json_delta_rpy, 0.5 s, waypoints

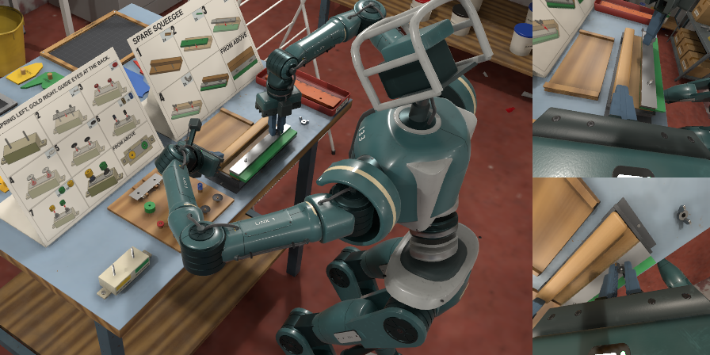R 411 -63 60, 0 1 -100, -48 -87 0, 13. L 467 119 63, 0 -84 -54, -100 0 -1, 0. Base. Camera -297 1146 1227, 37 -62 -69, -83 -56 5

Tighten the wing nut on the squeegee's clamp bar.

{"right": {"position": {"x": -0.5, "y": -0.1, "z": 0.0}, "rotation": {"roll": -0.1, "pitch": 0.2, "yaw": -37.8}, "grip": 0.00}, "left": {"position": {"x": -0.1, "y": -0.3, "z": -1.9}, "rotation": {"roll": 0.3, "pitch": 0.1, "yaw": 0.0}}}
